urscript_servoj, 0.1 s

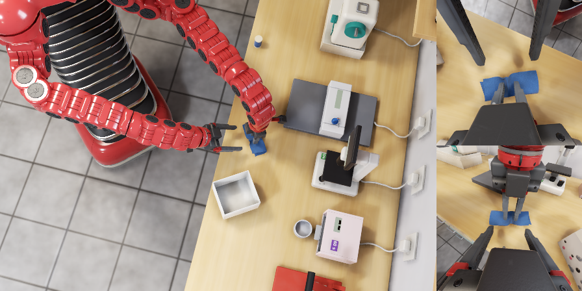R joints 27 28 -35 -3 40 -11 -57, 645 279 46, 25 77 -59, 95 -30 0, 70. L joints 52 29 -23 3 -2 -33 -114, 669 346 16, 0 0 -100, -95 31 0, 20. Torso joints 566. Camera 1081 -94 1657, -26 18 -95, 52 86 2
servoj([0.4647, 0.4949, -0.6085, -0.0566, 0.6899, -0.1913, -0.9933]) # right
rq_move(32) # right
servoj([0.9103, 0.5103, -0.4097, 0.0455, -0.0342, -0.5738, -1.9824]) # left
rq_move(191) # left
set_torso([0.566])

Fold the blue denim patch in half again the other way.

servoj([0.9042, 0.5098, -0.4055, 0.0437, -0.0339, -0.5713, -1.9844]) # left
rq_move(169) # left
